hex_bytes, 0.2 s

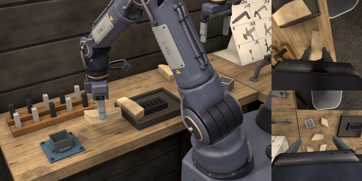R 279 415 1190, 0 100 0, -80 0 -60, 110. L -125 557 904, 0 100 0, 16 0 -99, 40. Base. Camera 644, -1 47 88, 100 3 0

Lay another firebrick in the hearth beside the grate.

80080080080080080000083B7ED7957FF801904BE7800800800
